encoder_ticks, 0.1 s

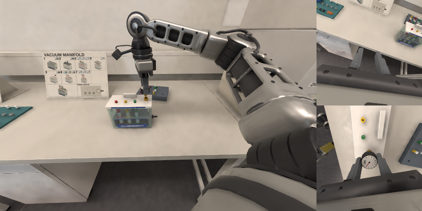R joints 111 46 -93 92 -76 102 -24, 464 -234 190, 1 -1 -100, 95 -32 1, 38. L joints 95 93 -59 139 -84 66 27, 373 255 259, 71 -34 -62, -43 -90 0, 32. Torso joints 405. Base. Head -35 36. Camera 111 -51 393, 66 -47 -59, -58 -82 0
3307,2575,995,3093,1186,3207,1770,38,3130,3107,1373,3634,1088,2795,2357,32,405,0,0,2048,1646,2460

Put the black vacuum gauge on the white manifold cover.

3304,2576,994,3095,1184,3205,1770,29,3130,3107,1373,3634,1088,2795,2357,32,405,0,0,2048,1646,2460
